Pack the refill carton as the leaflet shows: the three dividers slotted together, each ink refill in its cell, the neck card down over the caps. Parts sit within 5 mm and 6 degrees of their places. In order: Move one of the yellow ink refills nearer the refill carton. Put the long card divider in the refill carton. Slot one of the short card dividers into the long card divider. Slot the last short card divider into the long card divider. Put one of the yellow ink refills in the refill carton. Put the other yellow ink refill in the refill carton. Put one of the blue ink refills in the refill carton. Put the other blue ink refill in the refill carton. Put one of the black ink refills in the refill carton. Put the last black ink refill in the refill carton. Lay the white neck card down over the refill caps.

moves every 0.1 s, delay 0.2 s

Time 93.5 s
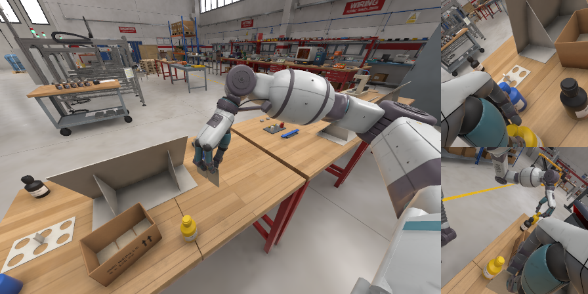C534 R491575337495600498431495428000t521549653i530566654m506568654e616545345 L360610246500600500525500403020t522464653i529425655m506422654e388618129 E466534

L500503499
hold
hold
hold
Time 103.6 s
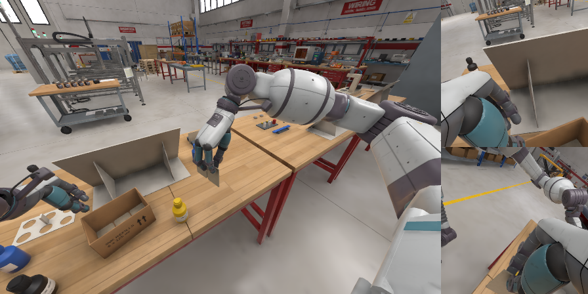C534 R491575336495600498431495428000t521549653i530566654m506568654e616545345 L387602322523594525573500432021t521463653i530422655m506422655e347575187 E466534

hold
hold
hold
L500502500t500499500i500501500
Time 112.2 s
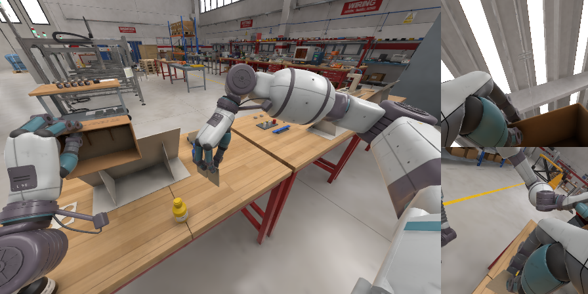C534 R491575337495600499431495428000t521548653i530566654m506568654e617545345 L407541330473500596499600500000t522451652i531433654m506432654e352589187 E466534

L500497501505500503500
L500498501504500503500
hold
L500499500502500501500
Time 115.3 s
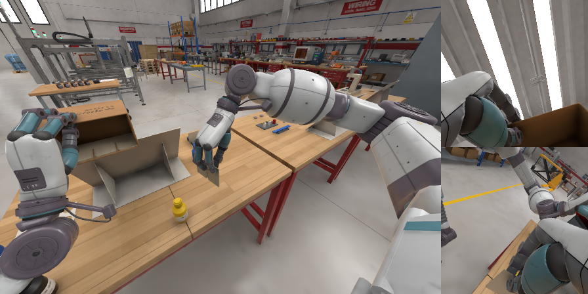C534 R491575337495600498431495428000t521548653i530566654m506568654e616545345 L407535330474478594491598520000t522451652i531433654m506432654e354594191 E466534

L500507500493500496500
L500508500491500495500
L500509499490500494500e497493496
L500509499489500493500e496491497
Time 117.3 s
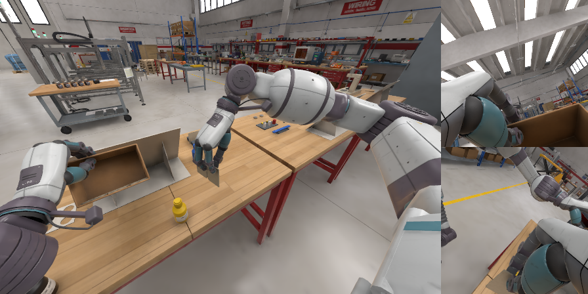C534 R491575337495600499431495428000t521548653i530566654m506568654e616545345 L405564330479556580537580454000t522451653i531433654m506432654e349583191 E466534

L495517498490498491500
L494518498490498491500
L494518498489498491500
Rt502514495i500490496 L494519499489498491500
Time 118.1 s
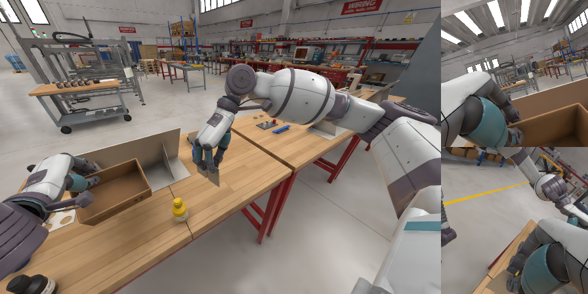C534 R491575337495600499431495428000t521549653i530566654m506568654e616545345 L401580328492579560557553437000t522451653i531433654m506432654e348580192 E466534

L493518499493498494500
L492518499494498494500
L491518499495498495500
L492518499495498496500
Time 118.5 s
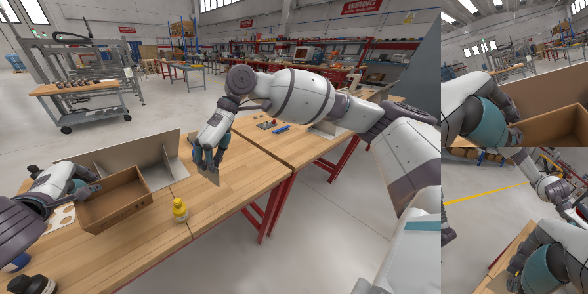C534 R491575337495600499431495428000t521549653i530566654m506568654e616545345 L399587327498585553562542434000t522451653i531433654m506432654e348580192 E466534

L492517498496498496500
L491516498496498496500
L491516499497498497500e500499495
L492516499497498497500
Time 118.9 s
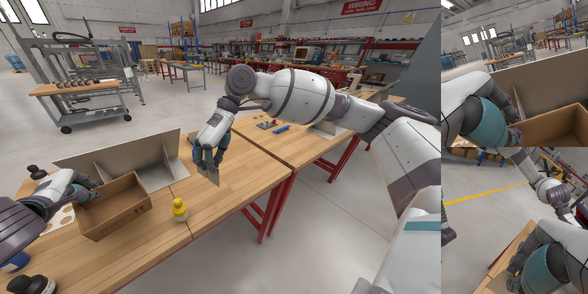C534 R491575337495600498431495428000t521549653i530566654m506568654e616545345 L395595326502588547567533434000t522451653i531433654m506432654e349581189 E466534

L493515500497498497500
L495514500497499497500
L496511500497499497500
L497508499
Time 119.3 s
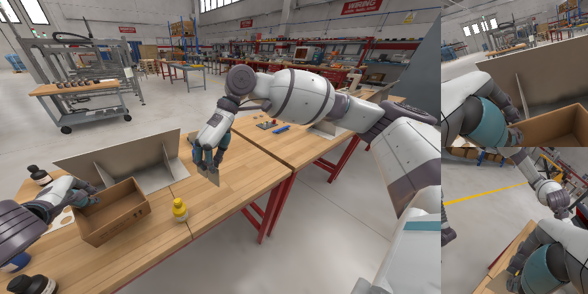C534 R491575337495600498431495428000t521549653i530566654m506568654e616545345 L393602326505590543570528434000t522451653i531433654m506432654e349582188 E466534

L498505499499499499500
L499503499499500499500
L499502500
hold
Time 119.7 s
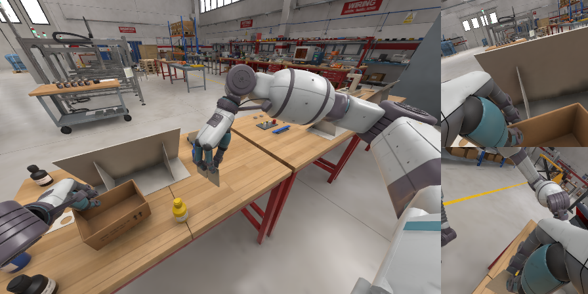C534 R491575337495600498431495428000t521549653i530566654m506568654e616545345 L392605326506591541571525434000t522451653i531433654m506432654e349582187 E466534

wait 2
L501501499
L501503499
L501505499499500499500
L501505499498500498500
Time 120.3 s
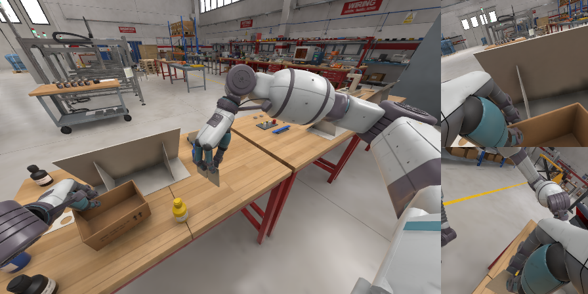C534 R491575337495600498431495428000t521549653i530566654m506568654e616545345 L392605326507591541571524434000t522451653i531433654m506432654e349583187 E466534

L502506498498500498500
L502508498498500498500
L502509497498500497500
L501509497498500497500
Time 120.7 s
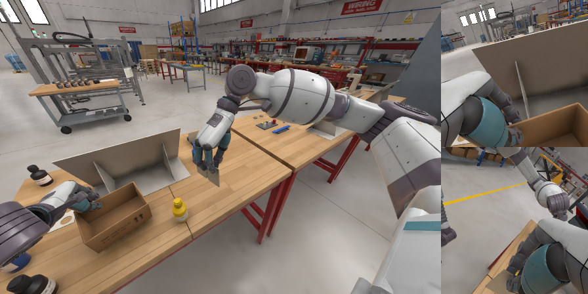C534 R491575337495600498431495428000t521549653i530566654m506568654e616545345 L393608325509592539571521433000t522451653i531433654m506432654e349583187 E466534

L501509498498500497500
L501509498497500498500e499499501
L501508499497500498500e499498502
L500506500497500497500
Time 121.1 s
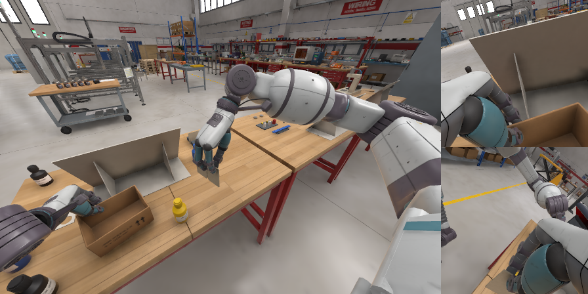C534 R491575337495600499431495428000t521549653i530566654m506568654e616545345 L393611324512592536572517433000t522451653i531433654m506432654e350584186 E466534

L499505501498500497500
L498505502498500497500
L498504502497500497500
L498502502497500497500
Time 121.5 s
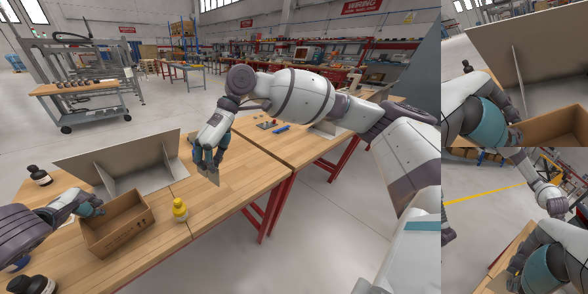C534 R491575337495600499431495428000t521549653i530566654m506568654e616545345 L393614324515593533573512432000t522451653i531433654m506432654e349584187 E466534

L498502503497500497500
L497503503498500497500
L497503502498500498500
L497503501498499498500
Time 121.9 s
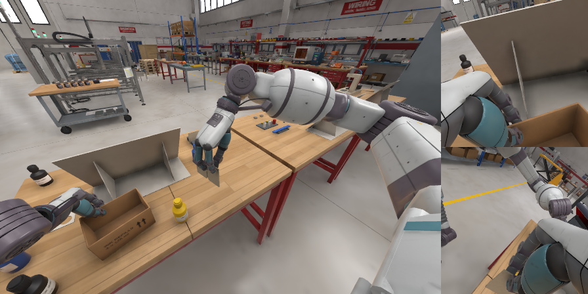C534 R491575337495600499431495428000t521549653i530566654m506568654e616545345 L393615325519594529573506432000t522451653i531433654m506432654e349583188 E466534

L498503501498500498500t505474489i498518492m501510495
L499502501498500498500
L499501501
L499501501499500499500
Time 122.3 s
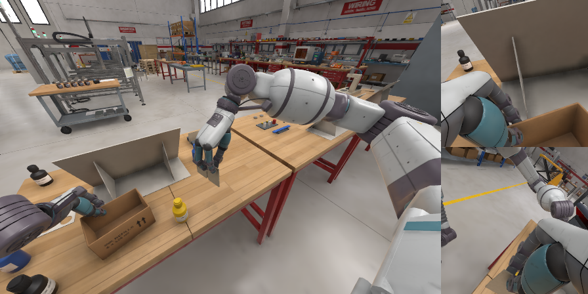C534 R491575337495600499431495428000t521549653i530566654m506568654e616545345 L392616325522594527573503432000t522451653i530433654m506433654e349584189 E466534

hold
L500501500
hold
hold
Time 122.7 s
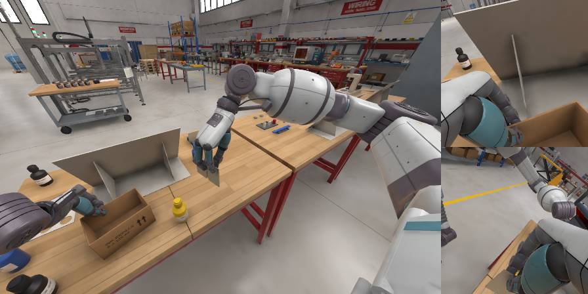C534 R491575337495600499431495428000t521549653i530566654m506568654e616545345 L392617325523594525573501432000t522451653i528433654m507433654e349583189 E466534

hold
R496501499501500501500
R491501498502500503500
R482502496504500505500
R474503495506500507500
R466503494508500508500
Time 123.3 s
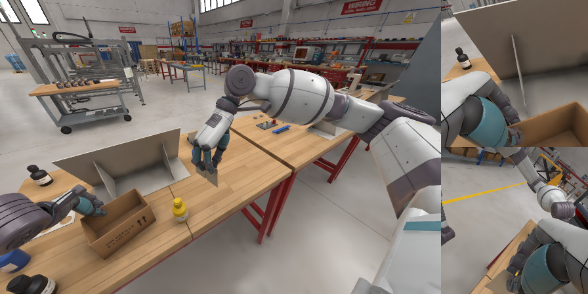C534 R488575336493600500431495428000t521549653i530566654m506568654e615546346 L392617325523594525573501432000t522451653i528433654m507433654e349584189 E466534

R462503495509500510500
R459504495510500511500e481503511
R459507495510500512500e481504510
R460508495510500512500e480505510
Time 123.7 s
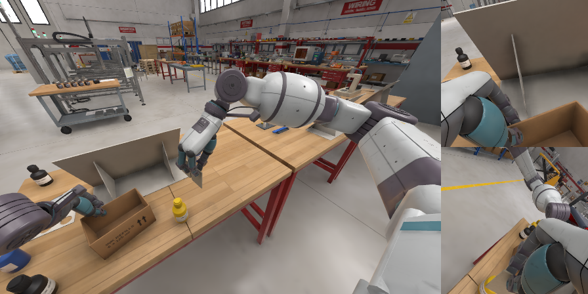C534 R474577335481598511431495428000t521549653i530566654m506568654e607548350 L392617325523594525573501432000t522451653i528433654m507433654e350584189 E466534

R460509495510500512500
R459508495511500512500
R458508495510500512500
R458508494510500512500
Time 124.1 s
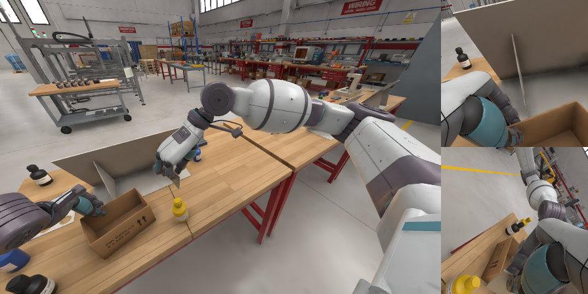C534 R457579333467591524432495427000t521549653i530566654m506568654e598550355 L392617325523594525573501432000t522451653i528433654m507433654e349583189 E466534

R459508493510500511500
R461509493510500511500e474511508
R464510493508500510500
R470513494506500508500
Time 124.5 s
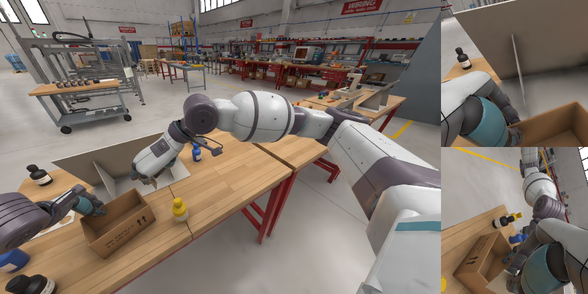C534 R440582331455582536433495426000t521549653i530566654m506568654e587555359 L392617325523594525573501432000t522451653i528433654m507433654e349583189 E466534

R475515495505500505500
R482516496503500503500
R488515497
R494512498 Lt504474489m499509496
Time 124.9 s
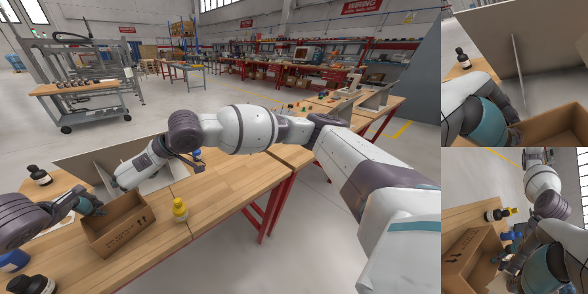C534 R427587330448574542433495426000t521549653i530566654m506568654e578561360 L392617325523594525573501432000t522451653i528433654m507433654e349583189 E466534

R497508498
hold
R499501500
hold
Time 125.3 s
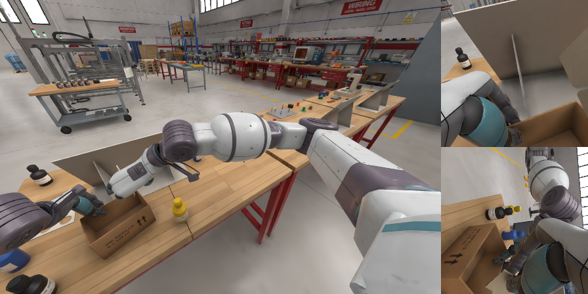C534 R425592329447574542433495426000t521549653i530566654m506568654e576563360 L392617325523594525573501432000t521451653i528433654m505433654e349583189 E466534

hold
hold
R500501500
R500504500
R500508500
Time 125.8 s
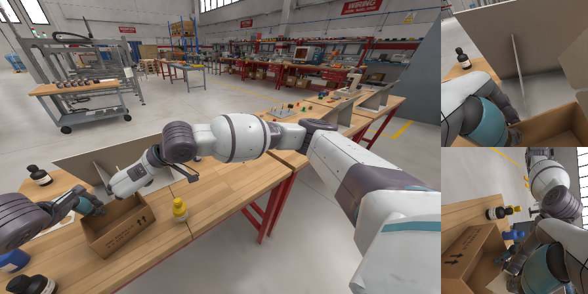C534 R425592329447574542433494426000t521549653i530566654m506568654e576563360 L392617325523594525573501432000t521451653i528433654m505433654e349583189 E466534

R499512500
R499514499
R499516499
R500516500
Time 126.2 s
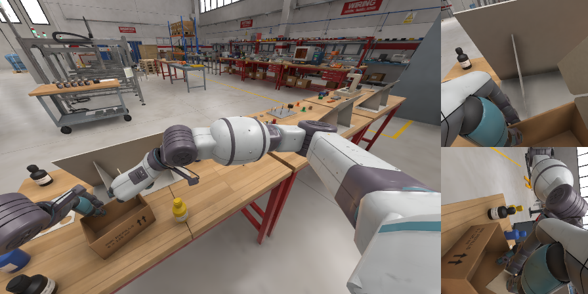C534 R424596329447574542433494426000t521549653i530566654m506568654e576566360 L392617325523594525573501432000t521451653i528433654m505433654e349583189 E466534

R500515500t503514496i499491497m500494497
R501514500e503504498
R501514499e503504498
R501510500e501504498
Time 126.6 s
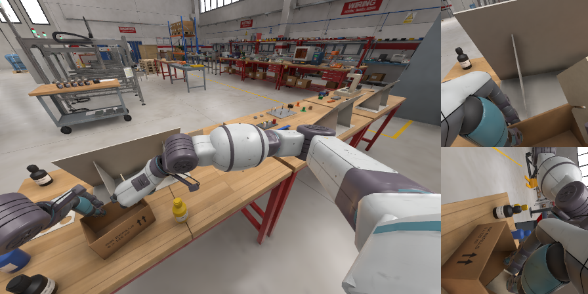C534 R424603329447574542433494426000t522549653i530567655m506568654e577569359 L392617325523594525573501432000t521451653i528433654m505433654e349584189 E466534

R500507499t503513495i500489495m500495497e500505499
Re500501500
hold
R500500500
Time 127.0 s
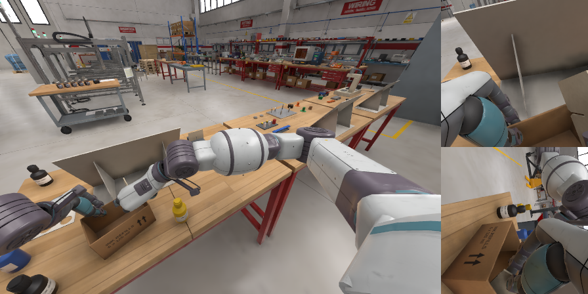C534 R424606328447574542433494426000t522549653i530567655m506567654e577570359 L392617325523594525573501432000t521451653i528433654m505433654e349584189 E466534

Ri499490497m500496498
hold
hold
L500500500499500499500
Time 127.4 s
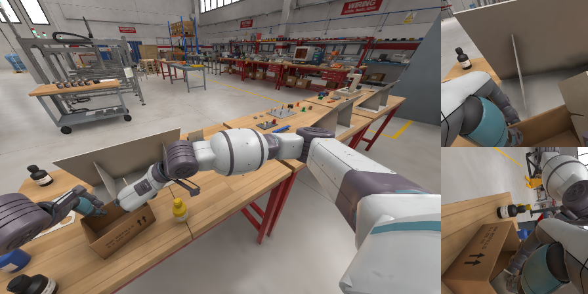C534 R424606329447574542433494426000t522549653i530567655m505567654e577570359 L392617325523594525573501432000t521451653i528433654m505433654e349584189 E466534

L499500501
L498500502499500498500
L498500502498500498500
L498500501498500498500
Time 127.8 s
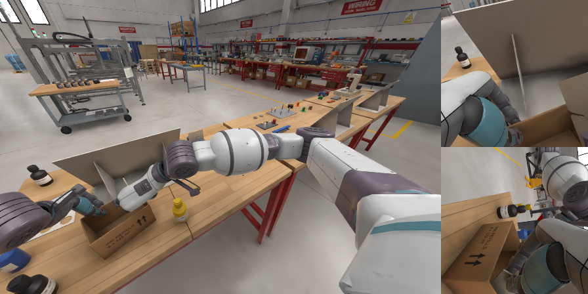C534 R424606329447574542433494426000t522549653i530567655m505567654e577570359 L392617326524594525573499432000t521451653i528433654m505433654e349584189 E466534

L498500501498500498500
L498500501498500498500t503474489
L499500502
L499500502499500499500
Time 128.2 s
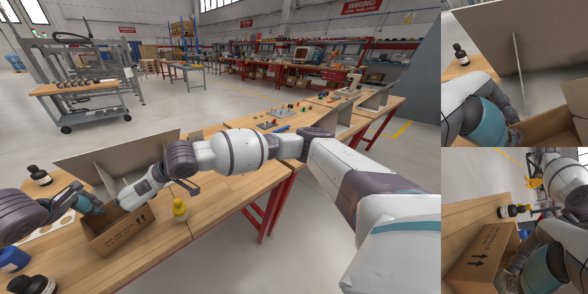C534 R424606329447574542433494426000t522549653i530567655m505567654e577570359 L391617326527594522573495432000t521451653i528433654m505433654e349583190 E466534

L499500501499500499500
hold
Rt501513496 L500500500
hold
